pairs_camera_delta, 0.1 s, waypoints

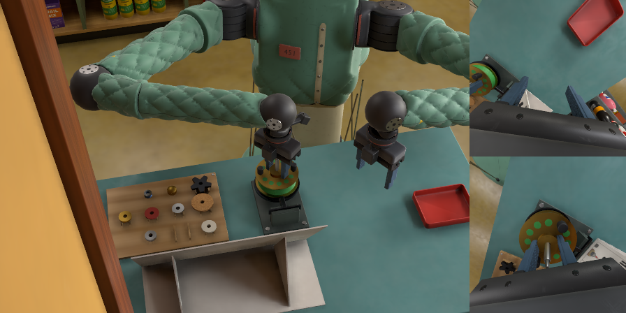R 109 32 1841, 4 65 76, 77 46 -43, 37. L 331 40 1695, 3 66 75, 68 54 -50, 75. Camera 1514, -4 -66 -75

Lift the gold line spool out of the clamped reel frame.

R: position x=+0 y=-4 z=-5 rotation rx=-0.2 ry=-0.7 rz=-0.5 grip=-10 | L: position x=+0 y=+0 z=+0 rotation rx=-0.1 ry=+0.0 rz=-0.1
